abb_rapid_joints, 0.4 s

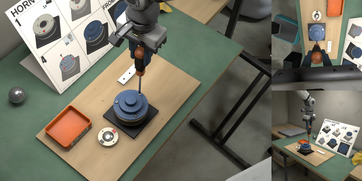R joints -26 24 106 0 50 87, 514 218 253, 0 0 -100, 88 48 0, 29. Torso joints 587. Camera 0 494 1014, 48 -24 -84, -45 -89 1
MoveAbsJ [-25.6,24.0,106.4,0.1,49.7,87.1], vmax, fine, tool0;
g_MoveTo 28.6;
Set_torso [586.9];

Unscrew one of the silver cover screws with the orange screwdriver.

MoveAbsJ [-25.7,24.4,106.6,0.2,49.2,113.0], vmax, fine, tool0;
g_MoveTo 0.3;
